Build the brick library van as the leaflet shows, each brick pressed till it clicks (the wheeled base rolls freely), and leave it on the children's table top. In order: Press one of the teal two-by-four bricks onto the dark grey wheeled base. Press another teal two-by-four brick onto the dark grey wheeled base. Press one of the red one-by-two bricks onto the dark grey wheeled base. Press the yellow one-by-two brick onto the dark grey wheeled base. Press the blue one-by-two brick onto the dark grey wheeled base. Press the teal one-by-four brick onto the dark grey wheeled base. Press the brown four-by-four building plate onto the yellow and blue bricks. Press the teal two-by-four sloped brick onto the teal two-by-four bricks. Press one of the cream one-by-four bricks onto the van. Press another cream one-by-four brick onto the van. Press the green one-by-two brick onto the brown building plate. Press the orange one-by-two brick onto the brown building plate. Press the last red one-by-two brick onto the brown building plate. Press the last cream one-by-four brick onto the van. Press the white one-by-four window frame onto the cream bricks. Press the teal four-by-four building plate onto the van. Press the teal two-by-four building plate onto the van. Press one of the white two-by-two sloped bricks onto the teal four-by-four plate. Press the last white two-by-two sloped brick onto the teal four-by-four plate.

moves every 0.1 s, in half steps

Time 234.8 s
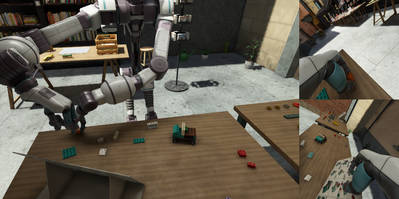C531 R427601370500600500597500474026t522526653i522590655m509554592e355552475 L393674452500600500600500493012t521465652i524419654m509446590e513597502

Lt503470490m500500496
Lt504470490i505529489m500500496
Lm500500496
Lm500500496
Lm500500496
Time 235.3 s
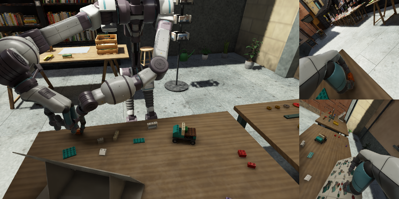C531 R427601370500600500597500474026t522526653i522590655m509554592e355552475 L393674452500600500600500493011t521464652i523419654m509446584e513597502

hold
L502488500m500500497
L504468500
L508444497500498500500m500499498e526476480
L513424495500496500500
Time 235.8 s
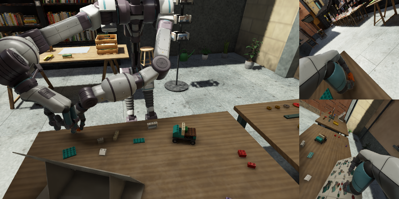C531 R427601370500600500597500474026t522526653i522590655m509554592e355552475 L394667451500600500600500494012t521464652i523419654m509445580e516595501

L525412494500494500500
L539412496500490500500
L567424492500482500500
L597438493502474500500e615484493
L625462492502468500500e634492506
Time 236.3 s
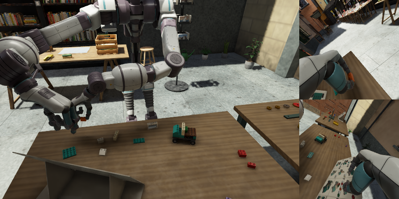C531 R426601370500600500597500474026t522526653i522590655m509554592e356552475 L407649450500600499600500506012t521464652i523419654m509445579e535589496

L638486489502466500500
L644500485502464500500
L644502485502464500500
L642500489500464498500
L641500495500464498500
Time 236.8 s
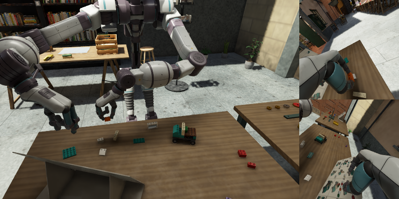C531 R427601370500600500597500474026t522526653i522590655m509554592e355552475 L445646447500600499592501539012t521464652i523419654m509445579e568591506

L643502499502464498500e613500563
L645500497502464500500e608496566
L643498493500464500500e602494568
L641500491500464500500e592494569
L640500485500464498500
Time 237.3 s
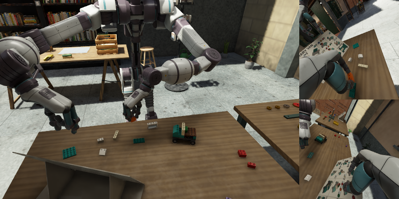C531 R427602371500600500597500474026t522526653i522590655m509554592e356552475 L481646445499600499575501566012t521464652i523419654m509445579e595591523

L638498483502464498500t505470489m500499499
L638504487502464498500
L636506488500462500500
L638506487500462498500e562484568
L644504487500464498500e558478566
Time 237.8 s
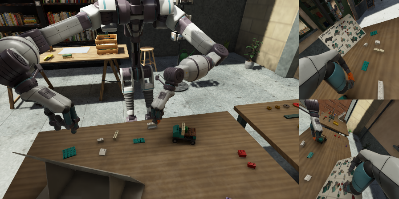C531 R427601371500600500597500474026t522526653i522590655m509554592e355552475 L516647442500600500550500587012t522464652i523419654m509444579e613589540

L646502485500464498500e556476563
L646504485500464500500e548480563
L638502487500466500500e541480556
L629494490498468498500e538476550
L601502495500474498500
